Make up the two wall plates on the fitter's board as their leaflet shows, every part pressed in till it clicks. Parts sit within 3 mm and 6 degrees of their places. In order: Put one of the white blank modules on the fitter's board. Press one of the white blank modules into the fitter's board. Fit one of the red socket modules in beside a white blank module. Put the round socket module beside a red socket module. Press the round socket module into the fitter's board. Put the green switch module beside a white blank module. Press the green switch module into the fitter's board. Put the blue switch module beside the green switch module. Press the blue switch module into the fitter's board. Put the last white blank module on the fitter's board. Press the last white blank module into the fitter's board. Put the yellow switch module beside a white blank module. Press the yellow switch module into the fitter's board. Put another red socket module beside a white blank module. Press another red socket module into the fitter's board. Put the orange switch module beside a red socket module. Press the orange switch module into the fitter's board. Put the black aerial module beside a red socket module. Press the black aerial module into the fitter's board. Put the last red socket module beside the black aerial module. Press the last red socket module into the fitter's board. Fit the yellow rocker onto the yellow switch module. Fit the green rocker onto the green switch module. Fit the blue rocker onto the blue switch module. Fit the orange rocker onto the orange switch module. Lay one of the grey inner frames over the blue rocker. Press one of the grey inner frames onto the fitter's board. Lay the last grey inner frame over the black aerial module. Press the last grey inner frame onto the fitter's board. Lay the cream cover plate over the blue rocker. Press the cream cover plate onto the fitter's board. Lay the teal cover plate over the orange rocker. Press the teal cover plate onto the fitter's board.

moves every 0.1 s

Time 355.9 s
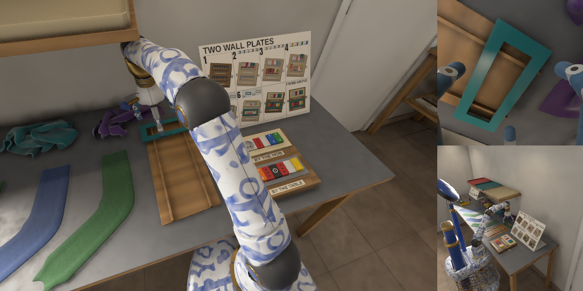C551 R445622381500600499464501593123t500430646i561535646m439535646e494555316 E484550

hold
hold
R501509500
R501519500
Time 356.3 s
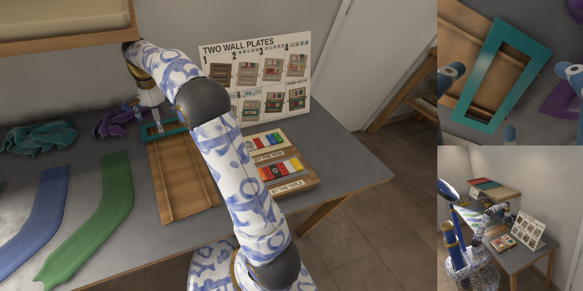C551 R445625381500600500464500593123t500430646i561535646m439535646e494555316 E484550

R501518499
R501513498
hold
hold
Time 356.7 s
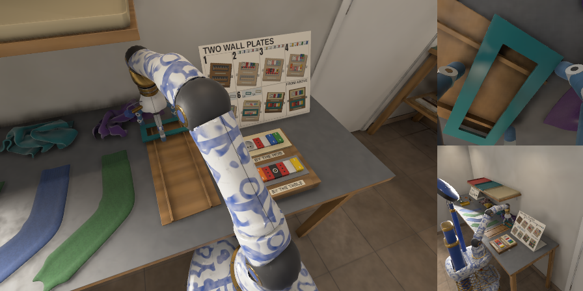C551 R446630380500600500464500593123t500430646i561535646m439535646e494555316 E484550

R500500500
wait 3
Rt500511501
hold
Rt500510501
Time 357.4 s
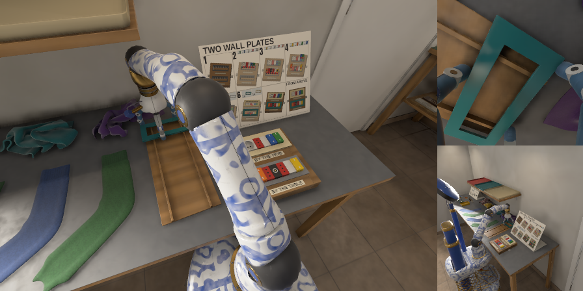C551 R446630380500600500464500593119t500438647i561535646m439535646e494555316 E484550

Rt500509500
Rt500509500
Rt500507500m501498500
Ri499497501m501497501
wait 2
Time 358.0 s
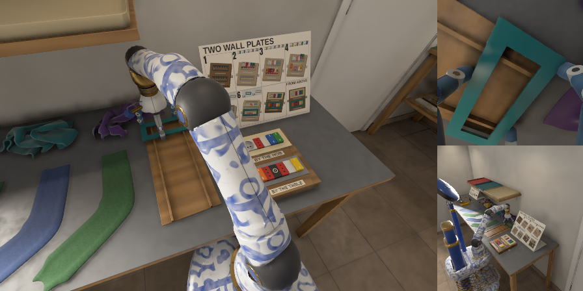C551 R446630380500600500464500593118t500441647i561537646m439537646e494555316 E484550

R500491499
R500484499
R500482500
R501485500
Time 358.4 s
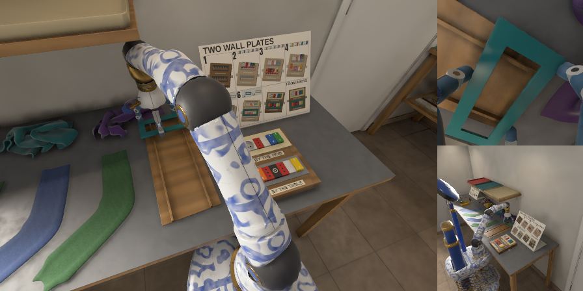C551 R446625380500600500464500593118t500440647i561537647m439537647e494554315 E484550

R501491500
R500497500
hold
hold
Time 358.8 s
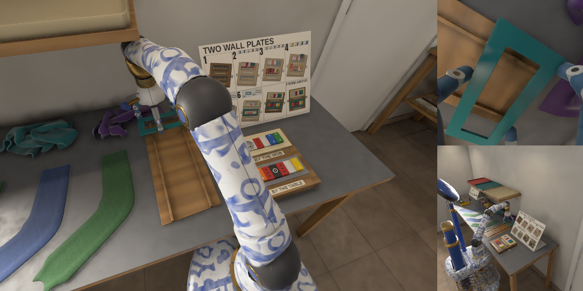C551 R446622380500600500464500593118t500440647i561537647m439537647e495554315 E484550

R511502497497500500500
R523503492494500500500
R532500483495500502500
R535496473499501504500
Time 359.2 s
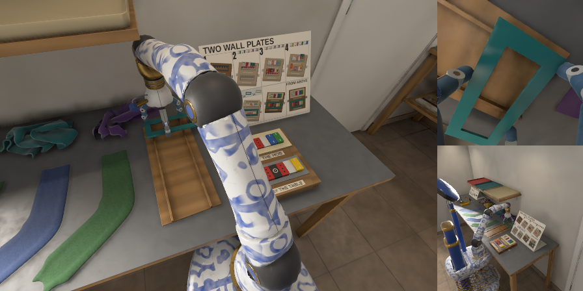C551 R454623376498600494464505593118t500440647i561537647m439537647e500549312 E484550

R533490464505501506500
R530487458510501507500
R530485457512501506500
R533485460512501505500
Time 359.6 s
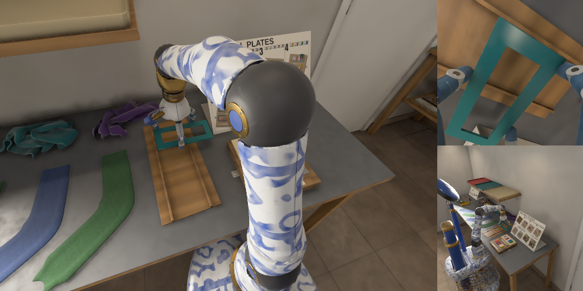C551 R468618360488599508466489593118t500440647i561537647m439537647e517534288 E484550

R538487467509501502500
R542489473505501499500
R546492478502501496500
R549494481500501495500
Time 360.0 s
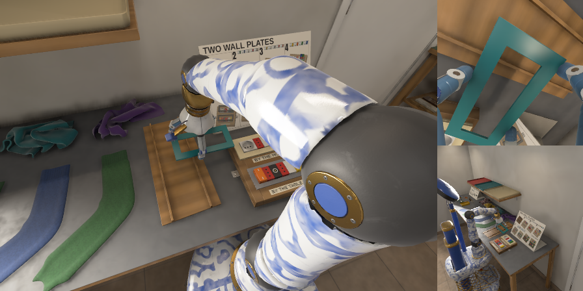C551 R486613347487597519468478592118t500440647i560537647m439537647e530531265 E484550

R549496482498501496500
R548497481496501496500
R548498481494501495500
R548499482492501495500
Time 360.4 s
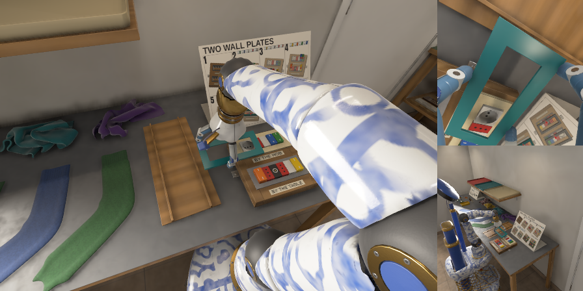C550 R507612339492598516468483593118t500440647i560537647m439537647e537533253 E484550

R549503484489501494500
R549507487487501492500
R547509489485501491500
R543510490486501492500
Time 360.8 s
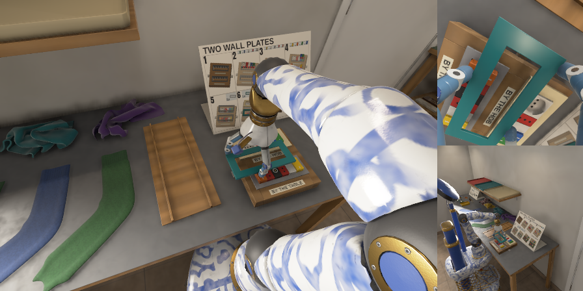C551 R528615332500600498468502595118t500440647i560537647m439537647e536533254 E484550

R534510493489501493500
R524507494492501494500
R513503497
hold
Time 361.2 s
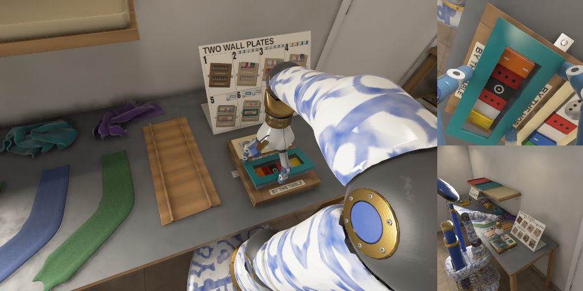C551 R539618328507599487469514594118t500440647i560537647m439537647e535532258 E484550

R501500501499500499500
hold
R500500500
R500502500
